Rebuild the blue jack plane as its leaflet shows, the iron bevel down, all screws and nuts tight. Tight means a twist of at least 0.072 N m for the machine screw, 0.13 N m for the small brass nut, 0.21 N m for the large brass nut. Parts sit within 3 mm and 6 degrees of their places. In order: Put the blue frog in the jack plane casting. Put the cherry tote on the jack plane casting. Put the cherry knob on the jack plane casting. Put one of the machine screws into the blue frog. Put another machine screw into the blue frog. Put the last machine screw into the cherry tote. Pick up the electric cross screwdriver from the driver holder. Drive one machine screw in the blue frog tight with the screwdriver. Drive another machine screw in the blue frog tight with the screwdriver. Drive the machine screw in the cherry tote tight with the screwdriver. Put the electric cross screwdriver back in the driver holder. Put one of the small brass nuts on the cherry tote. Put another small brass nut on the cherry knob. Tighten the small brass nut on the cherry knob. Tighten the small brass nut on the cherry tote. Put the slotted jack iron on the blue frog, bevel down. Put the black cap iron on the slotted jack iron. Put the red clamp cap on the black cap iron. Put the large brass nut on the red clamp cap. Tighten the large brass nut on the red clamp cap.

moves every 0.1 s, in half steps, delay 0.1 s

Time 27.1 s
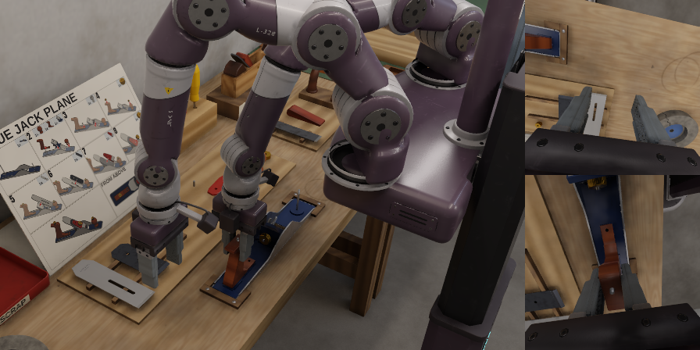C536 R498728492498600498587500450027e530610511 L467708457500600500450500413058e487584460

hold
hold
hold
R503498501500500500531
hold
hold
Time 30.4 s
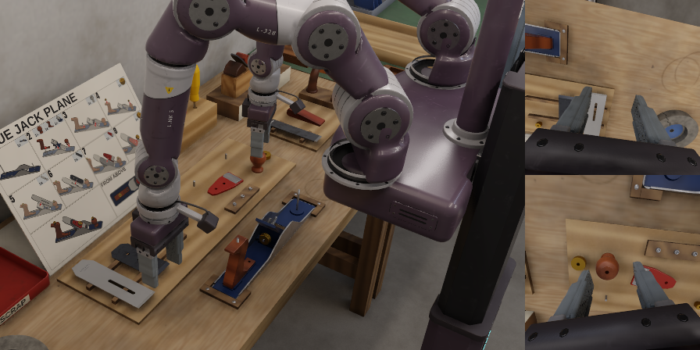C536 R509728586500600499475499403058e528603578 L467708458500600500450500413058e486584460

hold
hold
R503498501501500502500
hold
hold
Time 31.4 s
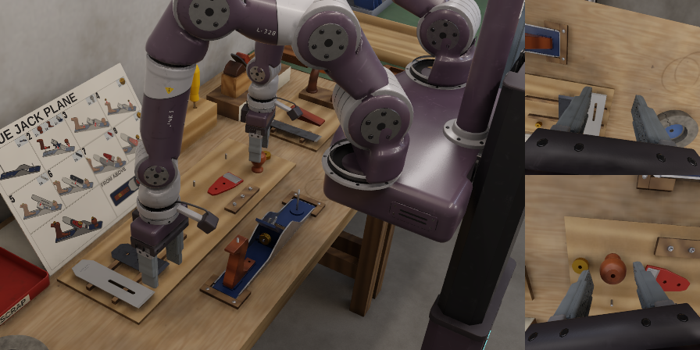C536 R508734588500600500474500404058e527610580 L467708457500600500450500413058e487584460

R502526499
R502512499
hold
R503498501
hold
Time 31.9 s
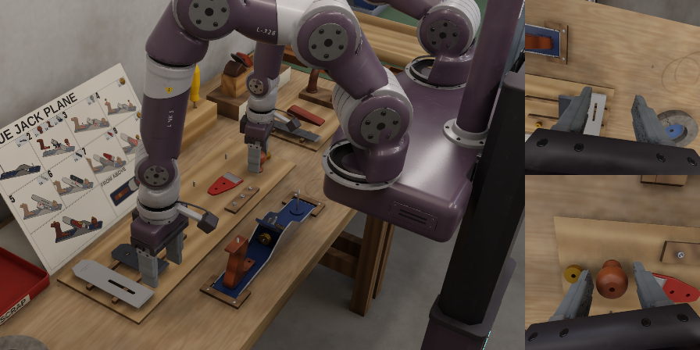C536 R508740588500600500474500404058e526616580 L467708457500600500450500413058e487584460

R503498501500500500460
R503498501500500500460
R503498501500500500460
R503498501500500500490
R502498499500500500490
R502498499500500500490
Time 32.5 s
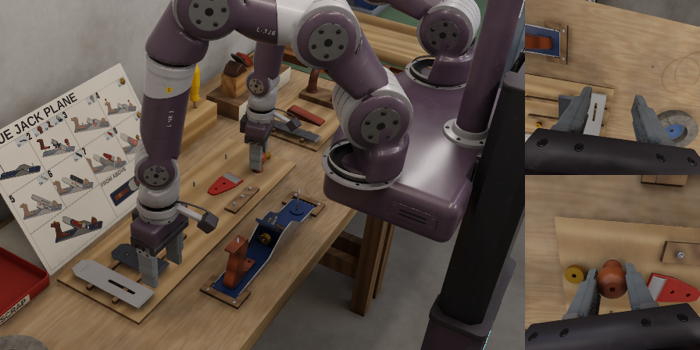C536 R508740588500600500474500404037e526616580 L467708457500600500450500413058e487584460

hold
R501492502
R501484502
R503474501
R504464495
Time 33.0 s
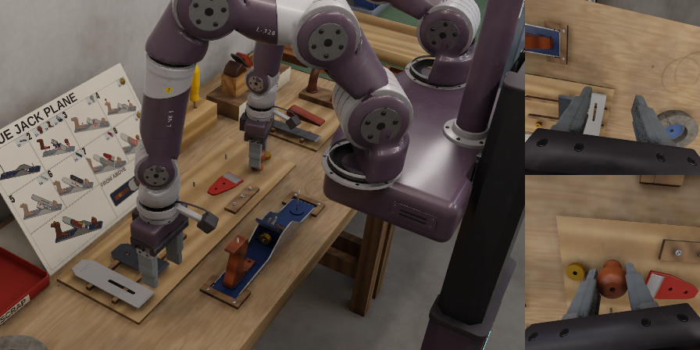C536 R508738588500600500474500404037e526614580 L467708457500600500450500413058e487584460

R513458483500504500500
R523458468500508500500
R538462446500510500500
R548466427499514498500
R556470413499516498500
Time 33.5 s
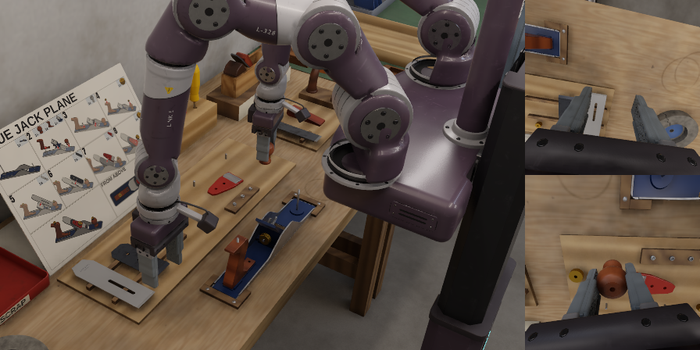C536 R514727579499600501468500405037e528603575 L467708458500600500450500413058e487584460

R559474409499518498500e495468434 Le502500499
R559476409500518500500e493474428 Le503502501
R553480415500516500500
R546492430497514499500
R534502451497510499500
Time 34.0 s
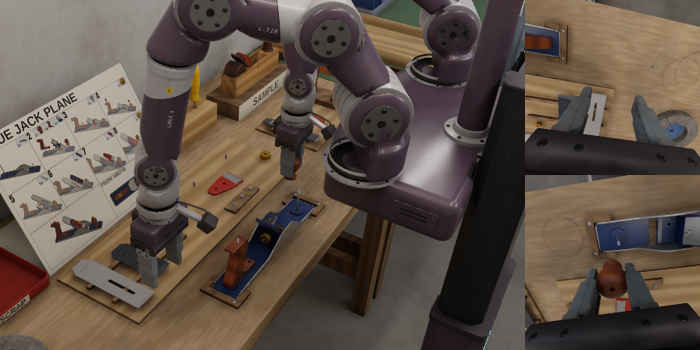C536 R528721555500600501453501412037e528594556 L467708457500600500450500413058e487584460

R519512473498506501500
R509516488
R505510497
hold
hold
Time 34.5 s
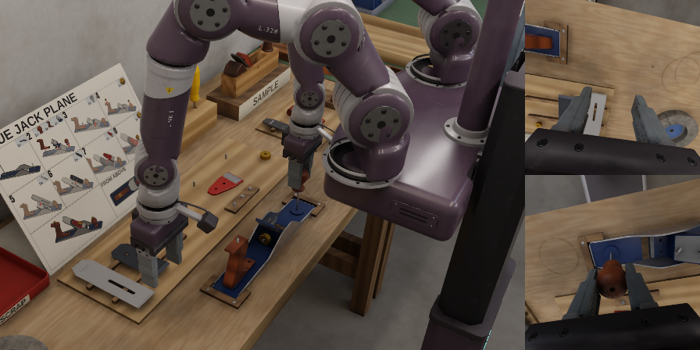C536 R531724549500600500450500414037e527597549 L467708458500600500450500413058e487584460

hold
R503500501
R504502502501500502500
R505504502
R504506500
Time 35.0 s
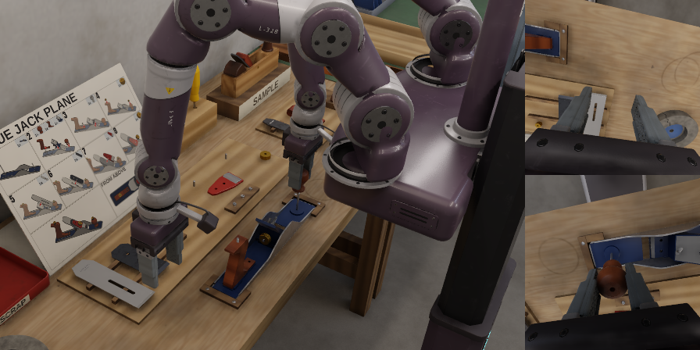C536 R531724549499600501450500414037e527597549 L467708457500600500450500413058e487584460

R503508501
R503506501
hold
R503500501
hold
hold
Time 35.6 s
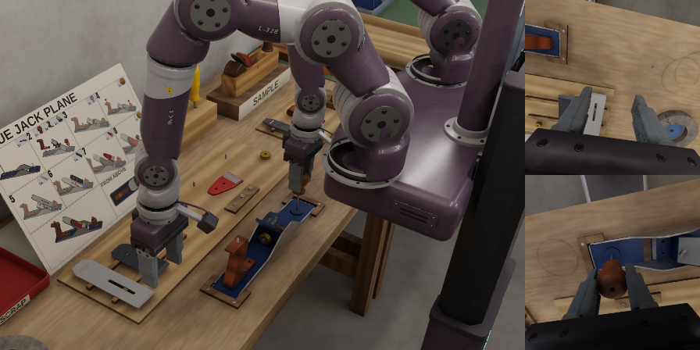C536 R531726549499600501450500414037e526599549 L467708457500600500450500413058e487584460

R503512501
R502528499
R500538500
R500542500
R500540500
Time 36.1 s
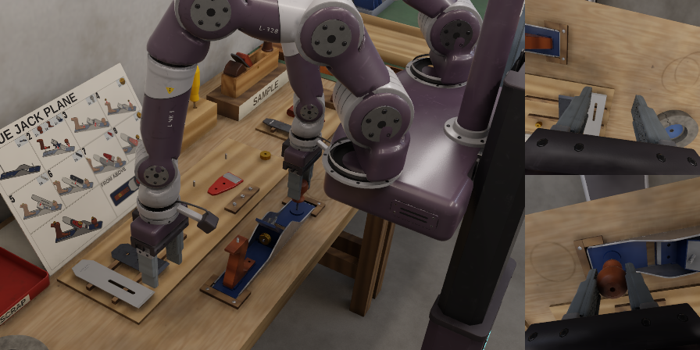C536 R532733549499600501450500414037e525605549 L467708458500600500450500413058e487584460

R500532500
R500522500
R502514499501500502490
R502506499501500502490
R502502499498500501490
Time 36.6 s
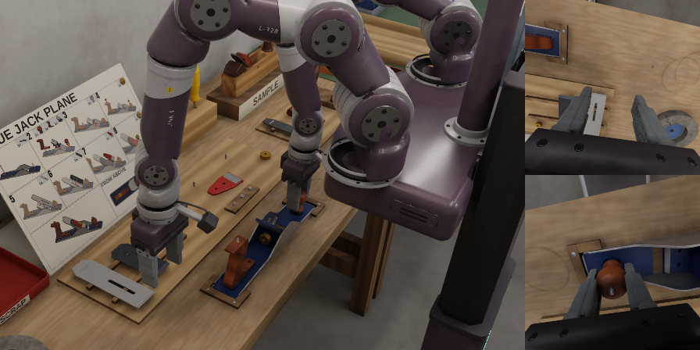C536 R531740549499600501450501414035e523613549 L467708458500600500450500413058e487584460

hold
hold
hold
hold
R502498499501500502514 L509504525500504500462
L518512552497510499500
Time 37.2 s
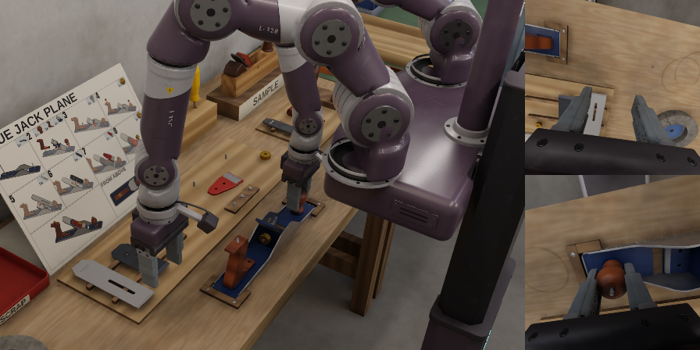C536 R531740549499600501450500414035e523614549 L467708458500600500450500413058e487584460

R503498501500500500500 L527520579497514499500
R504496502 L529526599497516499500
R504488502 L533528610496518498500
R504474502 L537528614496518498500
R505458504 L537528614498518497500
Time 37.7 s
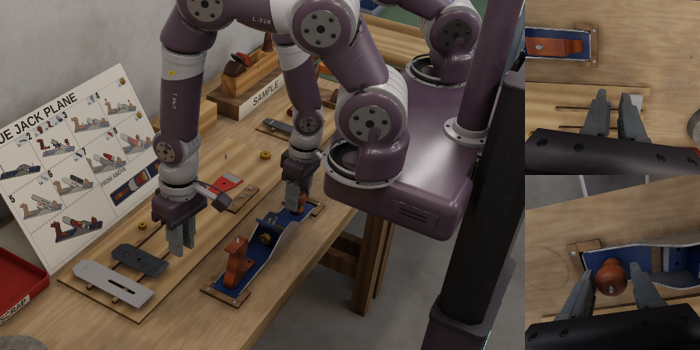C536 R531738549498600501450500414049e523613549 L474715482502600496438498422020e487589479

R508446509 L537528614498518497500
R514442529 L537530614498518497500
R521444553 L538530616500518496500
R528448578499500498500 L537528617500518496500
R534452596 L535528618500518496500
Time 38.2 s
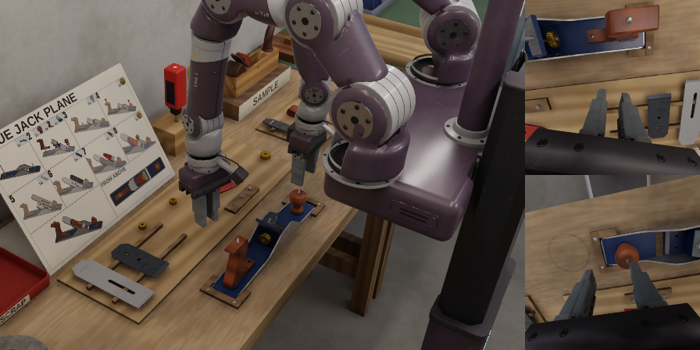C536 R534724558498600501450500414049e527599556 L483723513504600491426498433020e494597505

R536456604 L535528618500518496500
R537458606501500497500 L535528614500518496500
R538458603 L534530605500518496500
R535460598 L531532595500516496500
R529466580 L523530570502510496500
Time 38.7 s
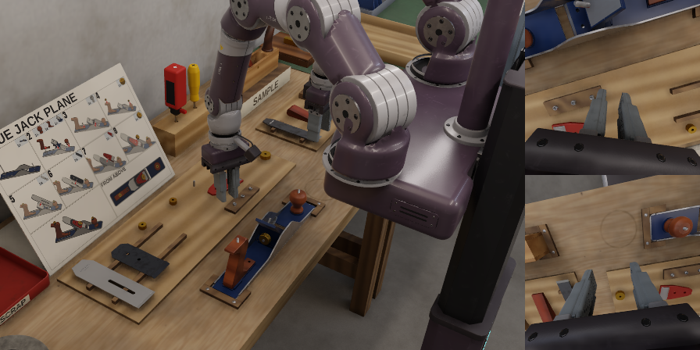C536 R544712586499600499450499413049e543586584 L492732543506599487416498447020e504609526

R523474561 L513526543503506498500
R511484531 L504516519
R502492508
L499498498502500499500
hold
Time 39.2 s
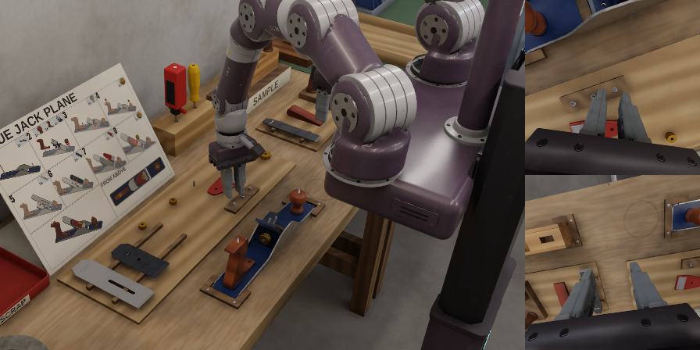C536 R548708597500600500450500413049e552581592 L495737551507599488413500450020e508618531

hold
hold
hold
R500498496
R499498494
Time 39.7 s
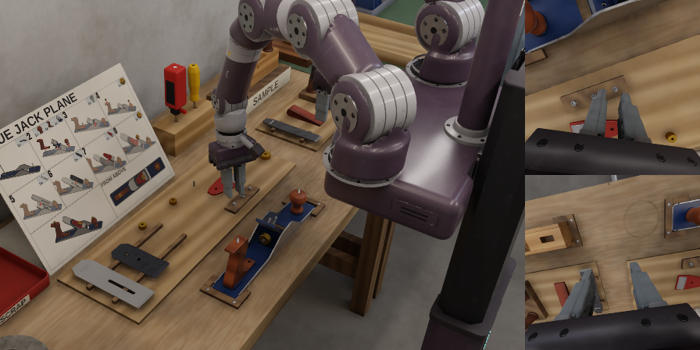C536 R548708597500600500450500414049e553581592 L495736551507599488413500450020e508618531

hold
hold
hold
Re504502491 L498510497
L498524497
L500526496501502502500
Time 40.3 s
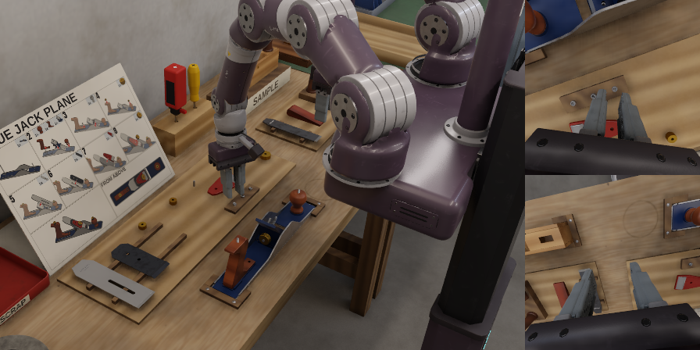C536 R548708596500600500450500414049e553581591 L494737551507599488413500450020e508619531

R499498498 L498520497
L501514497
hold
hold
hold
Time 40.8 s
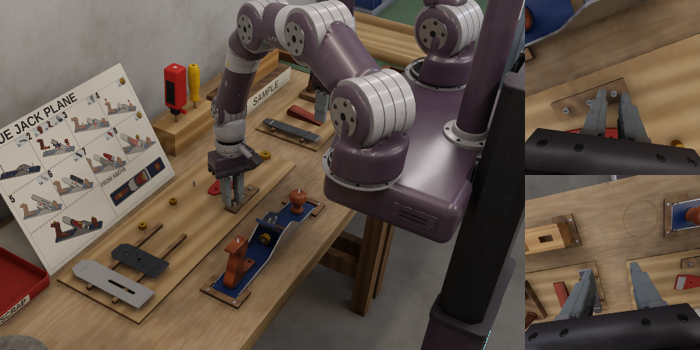C536 R547708596500600500450500414049e553581591 L494742551506599488413500451020e507623531

L501498497500500500488
hold
hold
L501498497500500500497
hold
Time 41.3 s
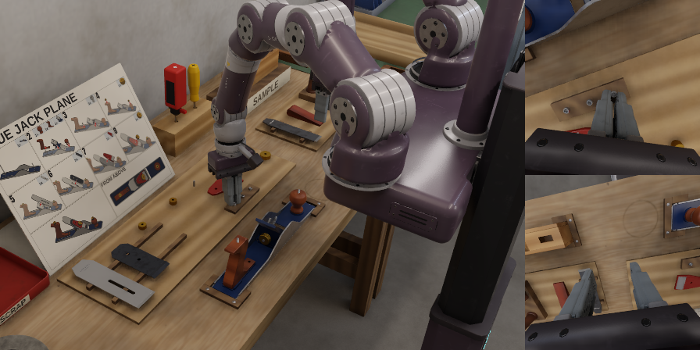C536 R548708596500600500450500414049e553581591 L494742551506599488413500451008e507623531

hold
L500494500
L500486500
L504474495502504499500
L510462490503512501500
L523452484502530503500
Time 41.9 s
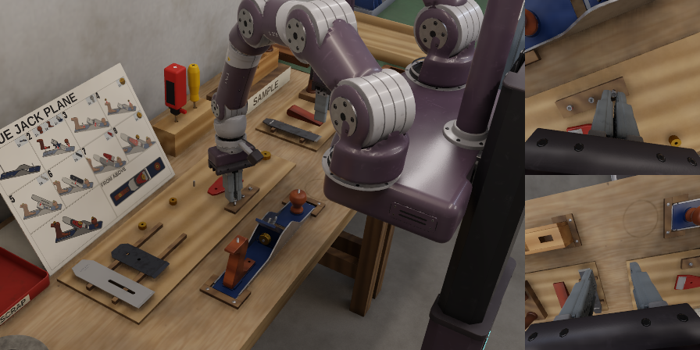C536 R547708596500600500450500414049e553581591 L494739551506599489412500453008e508620531

L542448474503550505500
L556454466504568507500
L566466458502582508500
L571482455499588510500
L571494455497588511500
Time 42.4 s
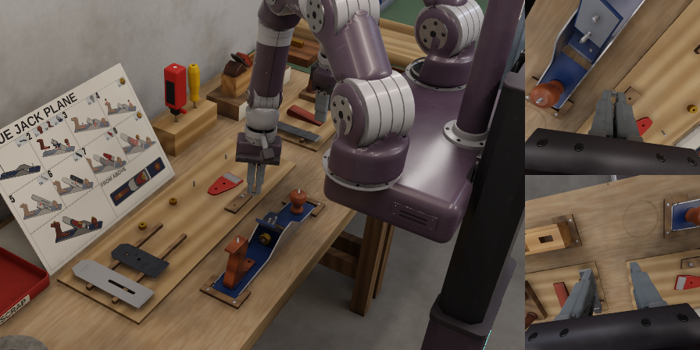C536 R548708596500600500450500414049e553581591 L508727543493599492401494509008e518604530

L563506457495580512500
L552520461496566509500
L534532467494546506500
L514540476497526502500
L500540484498512501500
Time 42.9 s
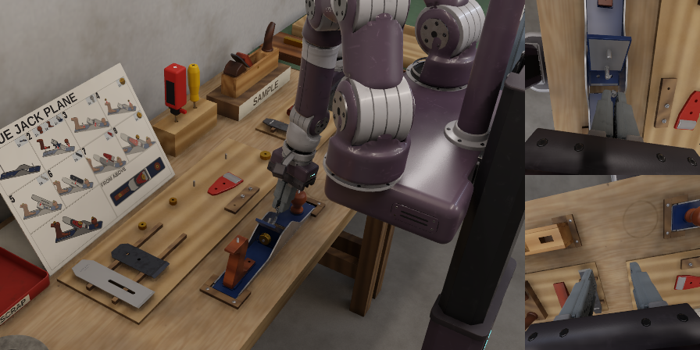C536 R548708596500600500450500414049e553581591 L521732534481598496424488564008e535607521

L494534490
L492524491
L493514492
L496508493
hold
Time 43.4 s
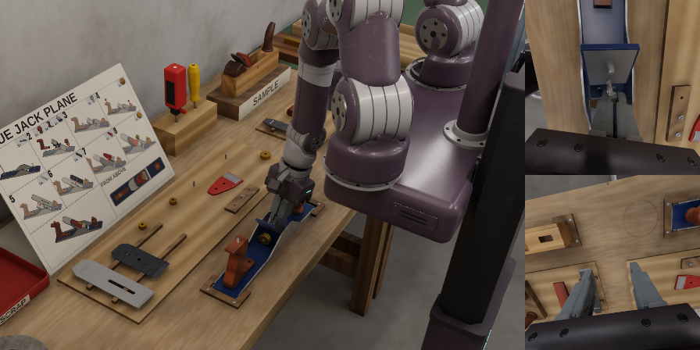C536 R547708596500600500450500414049e553581591 L519740531481598496426489567008e535615519

hold
hold
L499500498
L498502497
L500504496
L500504496
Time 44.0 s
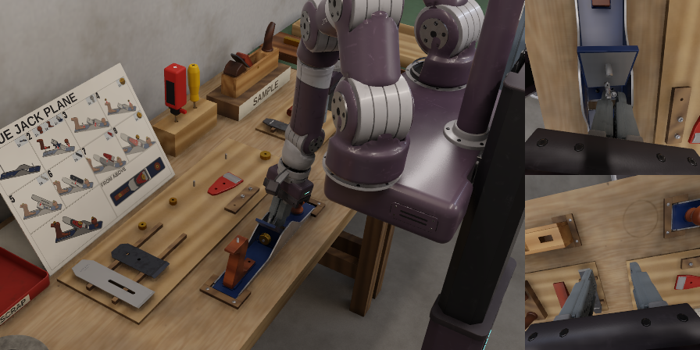C536 R547708596500600500450500414049e553581591 L519741531481598496426488567008e534616519

L501506497
L502506499
L502504499
L502504495500500500506
hold
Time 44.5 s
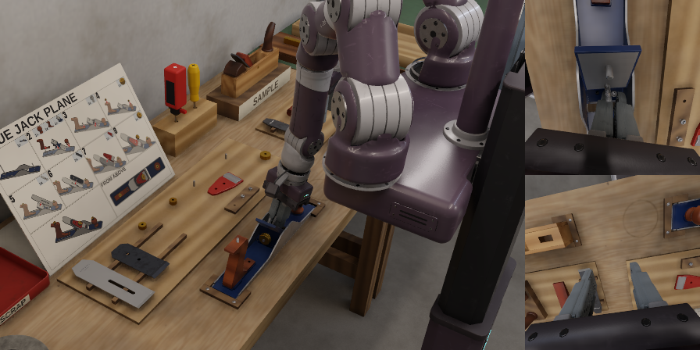C536 R547708596500600500450500414049e553581591 L519742532481598496427488567008e534618519

hold
hold
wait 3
L502500496500500500514
L502500496500500500505
hold
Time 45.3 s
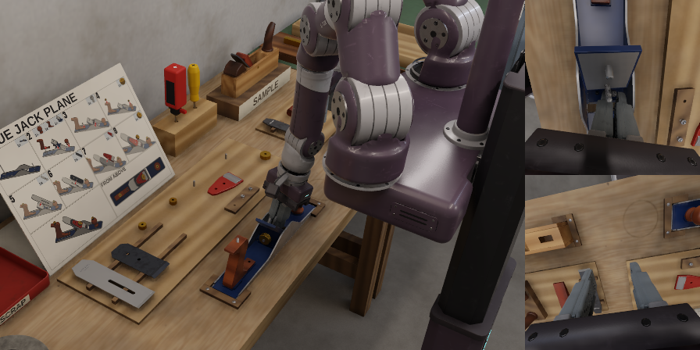C536 R548708596500600500450500414049e553581591 L519742532480598496427488567009e534618519

L497500499
hold
hold
L502496499
L503490498
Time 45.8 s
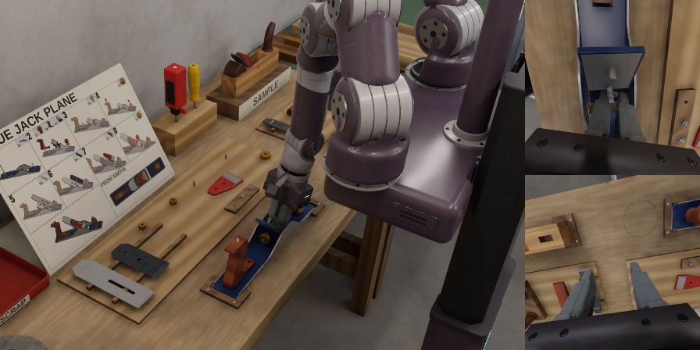C536 R547708596500600500450500414049e553581591 L519743531481598496427488567013e534618519

L505478502
L509468504
L507458508502496499500
L502450512501488497500
L492452523502474496500
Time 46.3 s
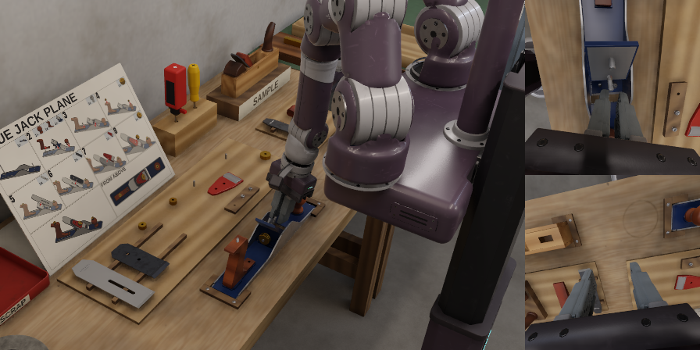C536 R548708596500600500450500414049e553581591 L520736533481598497426488566013e535612519

L479460532503456494500
L465470543504438491500
L453482552503426489500
L448496555500418488500
L446508558500416488500
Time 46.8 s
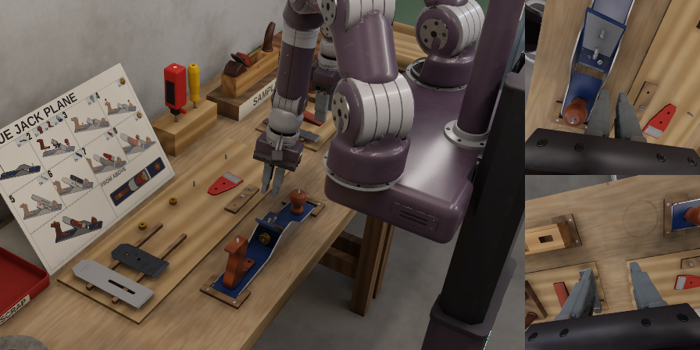C536 R548708596500600500450500414049e553581591 L513726543490599492404492526013e526602529

L449520556500420491500
L456532548499428494500
L466536538497444495500
L477534525498462497500
L487524514500480500500
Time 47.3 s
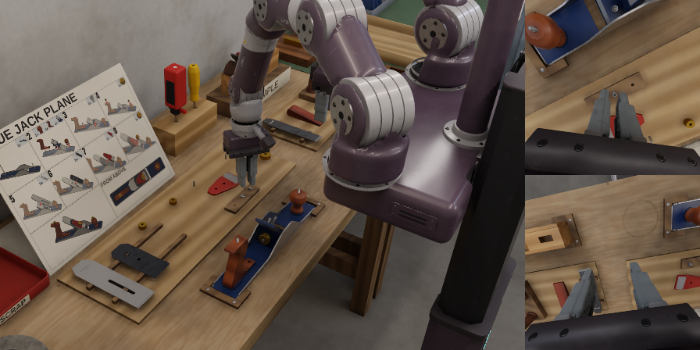C536 R547708596500600500450500414049e553581591 L501733557506599487409500459013e514615534

L496510505501492502500
hold
hold
hold
hold
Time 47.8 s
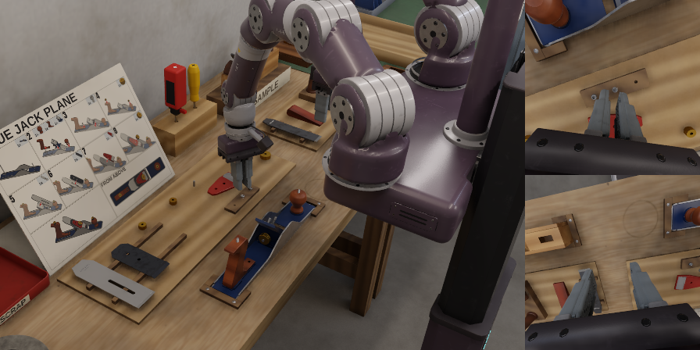C536 R548708596500600500450500414049e553581591 L499737559507599488413500450013e512620534

hold
L498498497
hold
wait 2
L499512498502500499507
L498524497
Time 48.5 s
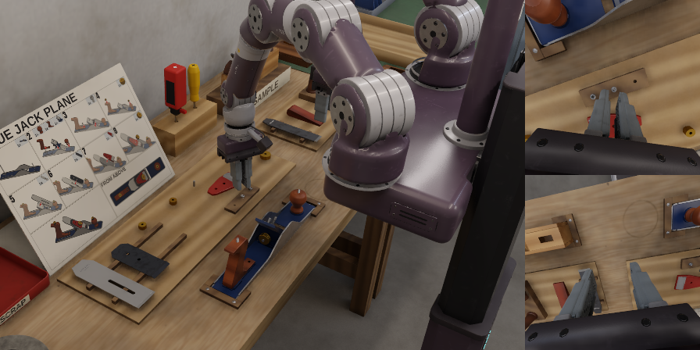C536 R548708596500600500450500414049e553581591 L499737559507599488413500450013e512620534

L498526497
L500522496
L501512497
L501502497
hold
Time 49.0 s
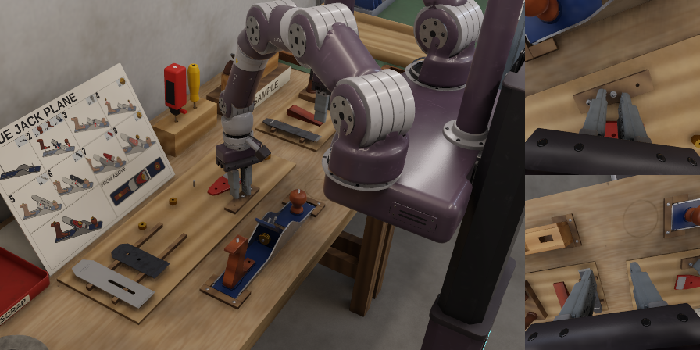C536 R547708596500600500450500414049e553581591 L498742559507599488413500450020e511625534

hold
L501498497500500500487
hold
hold
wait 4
L501490497
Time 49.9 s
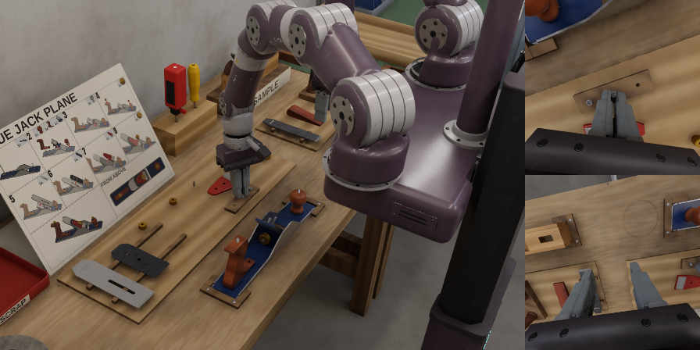C536 R548708596500600500450500414049e553581591 L498742559507599488413500450008e511625535

L502478496500502500500
L510462490500510500500
L520450479501522497500
L537446460500544496500
L554450442499566494500
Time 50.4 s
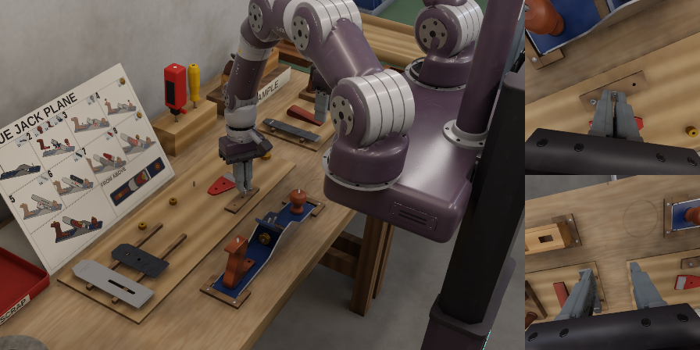C536 R547708596500600500450500414049e553581591 L500735557507599488409501458008e513617534

L570464428500582491500
L577482422499590489500
L570500425499584489500
L558516437499570489500
L540532452498546492500
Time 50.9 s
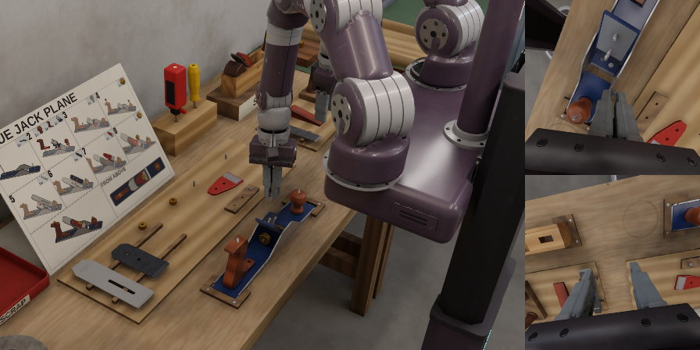C536 R548708596500600500450500414049e553581591 L518728539504599484404508528008e522604532

L520542466498526497500
L507540475
L501532481
L501522486
L501514490500500500500
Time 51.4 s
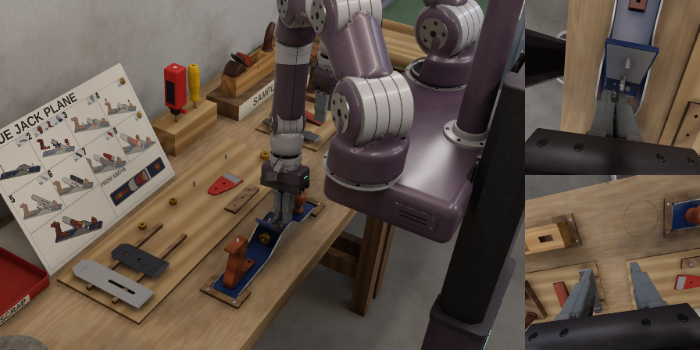C536 R547708596500600500450500414049e553581591 L523738530503598482414512550008e524612533

hold
hold
L501498497
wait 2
L500500496
L500502496502500499500
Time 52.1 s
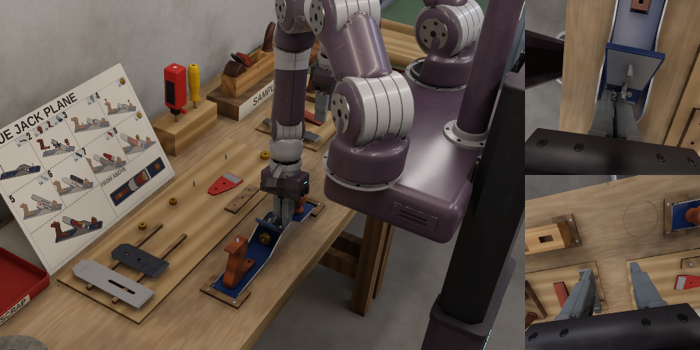C536 R548708596500600500450500414049e553581591 L523740529503598482414512550008e524614533

L500504496
L498506497
L499506498
L501506497
L501506497
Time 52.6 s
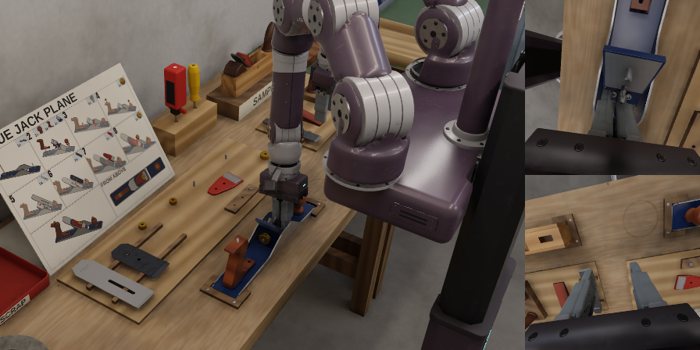C536 R547708596500600500450500414049e553581591 L522741529504598482414512550008e523616533

L501504497
hold
hold
L501502497500500500505
hold
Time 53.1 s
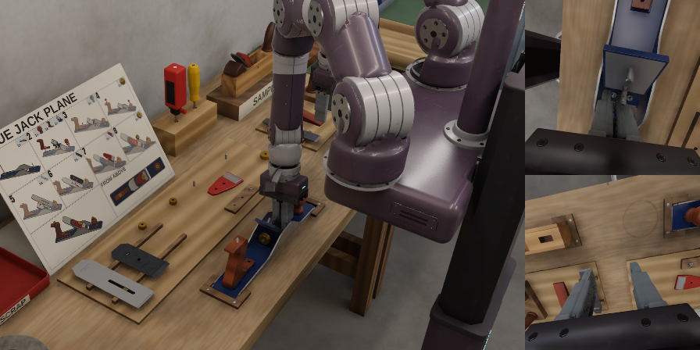C536 R548708596500600500450500414049e553581591 L523742529504598482414512550008e523616533

hold
hold
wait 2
L500494500
L501488502
L502478503
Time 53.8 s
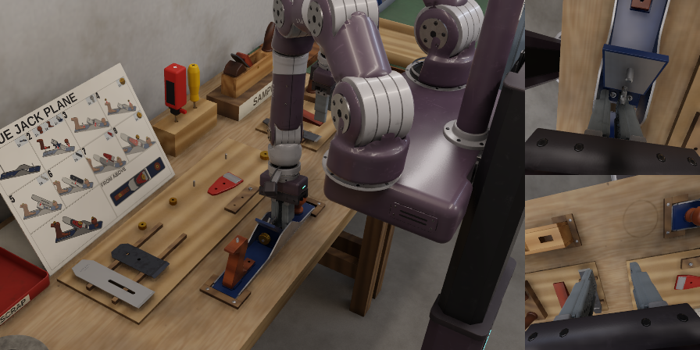C536 R548708596500600500450500414049e553581591 L523742529504598482414512550013e523616533

L501466506
L497458515500496500500
L492454527501490502500
L484462544500476504500
L469476563499462507500
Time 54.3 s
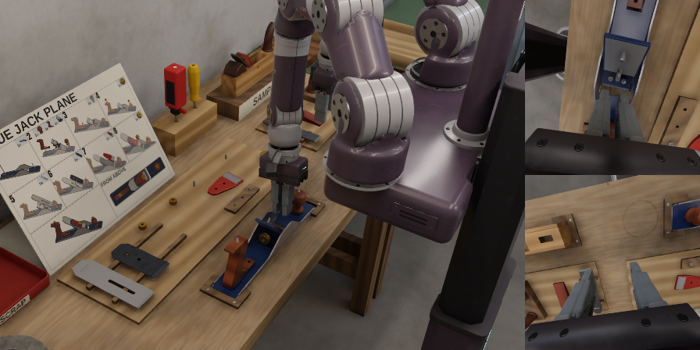C536 R548708596500600500450500414049e553581591 L521732534504598483411511545013e524608533

L456492580500448509500
L447506592500438509500
L444514592502438508500
L451518583503442510500
L461520566502454508500
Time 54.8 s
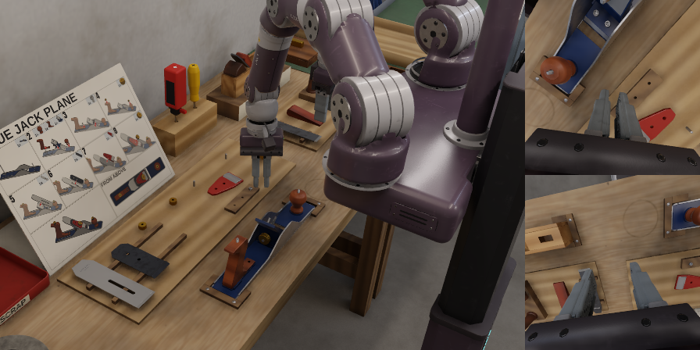C536 R547708597500600500450500414049e553581591 L509732558504599485400504495013e520613536

L474520543503470505500
L485516522502484503500
L495506507502492503500
hold
hold
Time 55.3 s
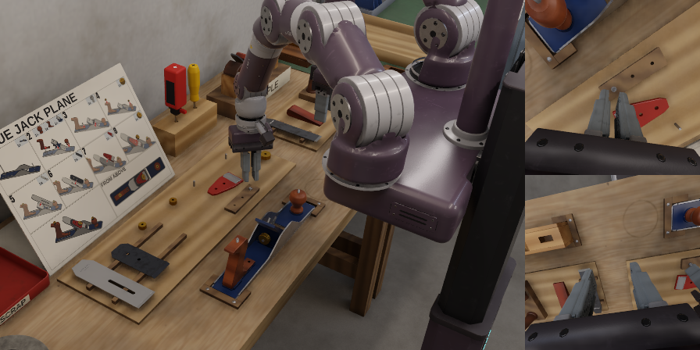C536 R548708596500600500450500414049e553581591 L504736566504599486404500474013e518622538

L501500497
L499506498500502500507
L499520498
L499526498
L499526498
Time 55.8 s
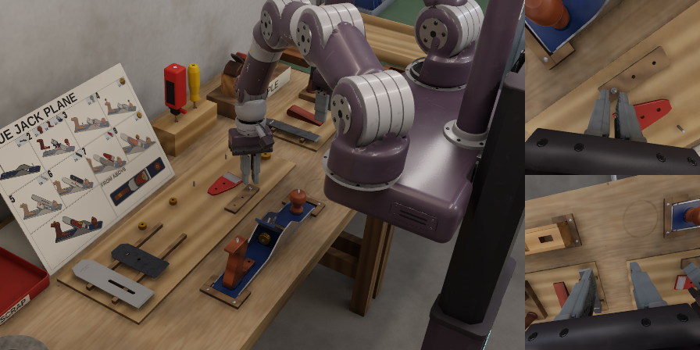C536 R548708596500600500450500414049e553581591 L504739566504599486403500475013e518624538

L501518497
L501508497
hold
hold
hold
hold
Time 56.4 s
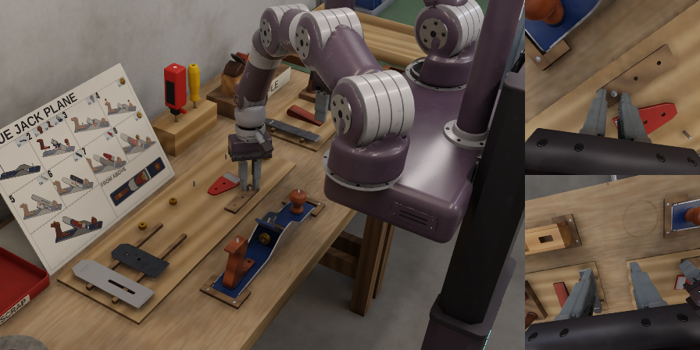C536 R548708596500600500450500414049e553581591 L503743567503599486403500475020e517628538

hold
L500498496
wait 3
L501498497502500499487
hold
hold
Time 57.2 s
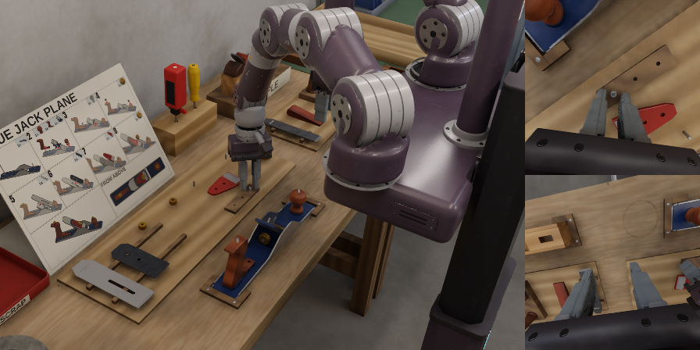C536 R548708596500600500450500414049e553581591 L503743566504599487403500475020e517628538

hold
hold
hold
hold
hold
